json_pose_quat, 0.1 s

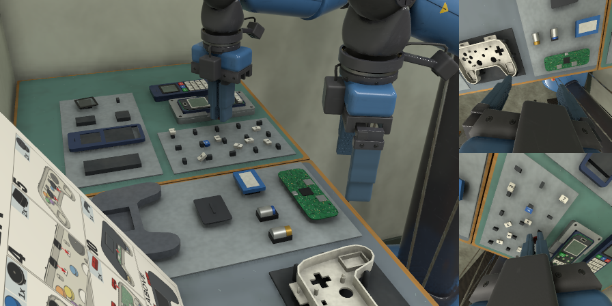R 437 -212 42, 0 0 -100, 31 -95 0, 9. L 494 116 110, 0 0 -100, -71 -71 0, 94. Camera 959 420 448, -56 -65 -51, -76 65 1
{"right": {"position": [0.437, -0.212, 0.042], "rotation": [0.001, -0.988, -0.157, -0.002], "gripper": 0.009}, "left": {"position": [0.494, 0.116, 0.110], "rotation": [0.000, 0.924, -0.382, -0.002], "gripper": 0.094}}

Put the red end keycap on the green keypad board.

{"right": {"position": [0.428, -0.228, 0.042], "rotation": [0.001, -0.974, -0.225, -0.001], "gripper": 0.007}}
